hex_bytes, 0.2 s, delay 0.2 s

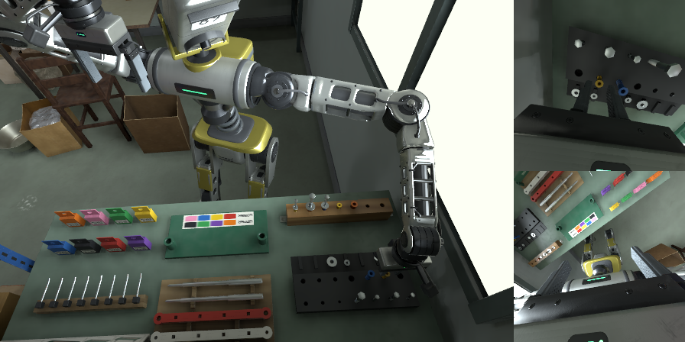R -298 337 485, 0 100 0, -94 0 33, 110. L 308 803 238, 0 100 0, -100 0 -5, 28. Base. Camera 881, -5 81 59, 100 6 0

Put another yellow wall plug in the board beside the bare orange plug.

80080080080080080000080B7FB874800800800BEE800800800
